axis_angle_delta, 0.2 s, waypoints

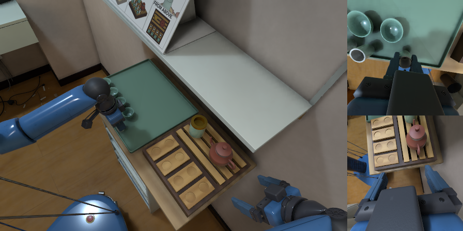R 619 -188 164, -10 64 -76, 99 16 0, 94. L 382 249 44, 16 3 -99, 16 -99 0, 29. Base. Camera 326 -234 778, 29 48 -83, 89 -45 5

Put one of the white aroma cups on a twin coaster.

right position: 0.0 0.0 0.0; rotation: -0.08 0.04 1.00 0.6
left position: 0.0 0.0 0.3; gripper: 2.6
base: 0.0 0.0 0.0
